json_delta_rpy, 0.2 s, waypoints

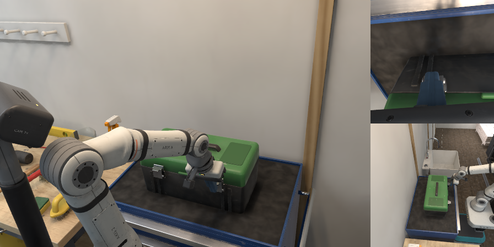R 379 -100 131, 32 -10 -94, 2 99 -10, 0. Camera -412 -432 835, 78 41 -47, 42 -90 -8

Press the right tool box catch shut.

{"arm": {"position": {"x": 2.5, "y": -1.2, "z": 0.9}, "rotation": {"roll": 0.2, "pitch": 0.0, "yaw": -0.1}}}
